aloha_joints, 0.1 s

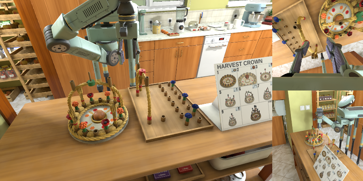R joints 34 117 -55 103 -52 114 93, 550 166 296, 0 -1 -100, -12 -99 1, 54. Torso joints 618. Base. Camera 1153 221 522, -84 -4 -54, -3 100 -4
[0.596, 2.043, -0.952, 1.801, -0.913, 1.988, 1.623, 0.45, 0.618, 0.000, 0.000, 0.000]

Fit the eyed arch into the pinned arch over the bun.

[0.507, 2.040, -0.962, 1.787, -0.926, 1.990, 1.535, 0.45, 0.618, 0.000, 0.000, 0.000]
